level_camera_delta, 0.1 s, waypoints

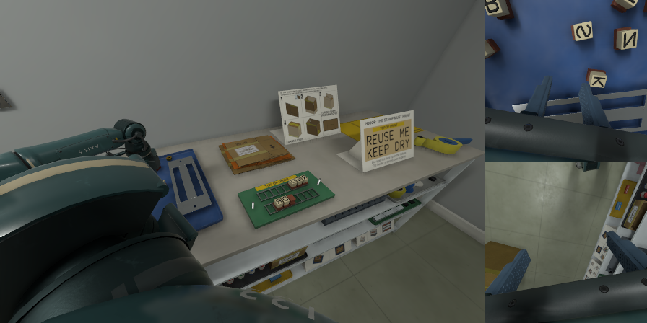R 429 223 -116, 0 100 0, -72 0 70, 110. L -325 427 415, -1 100 -3, -7 3 100, 40. Base. Head 44 38. Camera 1371, 0 61 79, 100 0 0

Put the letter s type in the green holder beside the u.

R500500500 L445505505503465500500 B500500500 E499500
